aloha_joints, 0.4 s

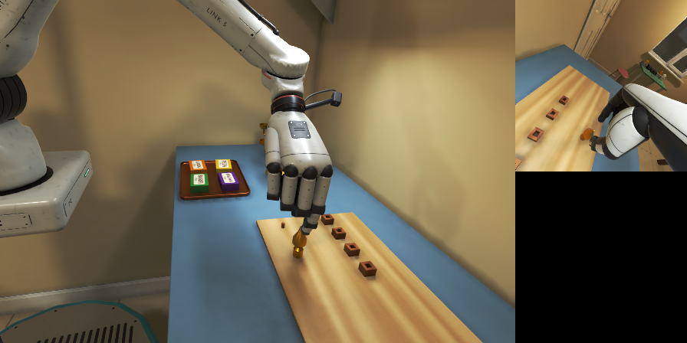R joints 12 32 94 -64 70 92, 627 -256 103, 0 -1 -100, -13 -99 1, 21, tips 21 37 177, 21 96 178, 9 61 105, -14 57 94, -30 55 85. Torso joints 505. Base. Camera 393 -678 392, 29 87 -39, 95 -30 5
[0.207, 0.556, 1.649, -1.120, 1.217, 1.605, 0.15, 0.021, 0.037, 0.177, 0.021, 0.096, 0.178, 0.009, 0.061, 0.105, -0.014, 0.057, 0.094, -0.030, 0.055, 0.085, 0.505, 0.000, 0.000, 0.000]

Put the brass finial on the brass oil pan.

[0.199, 0.589, 1.649, -1.125, 1.195, 1.645, 0.20, 0.021, 0.033, 0.177, 0.021, 0.100, 0.178, 0.009, 0.062, 0.106, -0.014, 0.057, 0.094, -0.030, 0.055, 0.084, 0.505, 0.000, 0.000, 0.000]
